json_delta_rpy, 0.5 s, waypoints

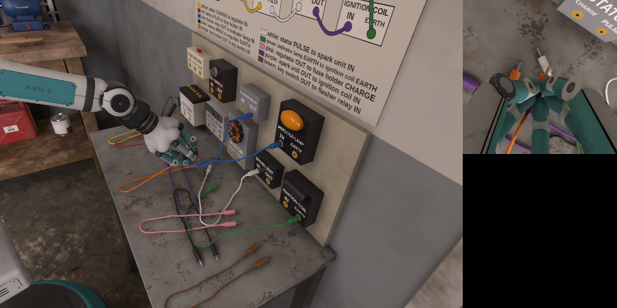R 610 -185 63, 59 -26 -77, -59 -79 -18, 9, tips 0 -12 147, 11 -4 147, 8 10 147, -6 10 147, -12 -5 147. Base. Camera 216 -711 553, 59 55 -59, 71 -70 5

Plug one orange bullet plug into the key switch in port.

{"arm": {"position": {"x": 15.6, "y": 24.2, "z": 46.1}, "rotation": {"roll": -2.5, "pitch": -1.1, "yaw": 2.7}, "grip": 0.00, "thumb": {"thumb_x": 0.0, "thumb_y": 1.2, "thumb_z": 0.3}, "index": {"index_x": -0.7, "index_y": 0.5, "index_z": -0.3}, "middle": {"middle_x": -0.8, "middle_y": -0.7, "middle_z": -0.5}, "ring": {"ring_x": -0.6, "ring_y": -11.3, "ring_z": -5.4}, "little": {"little_x": 7.0, "little_y": 10.0, "little_z": -6.0}}, "base": {"forward": -0.1, "left": 0.0, "turn_left": 0.0}}
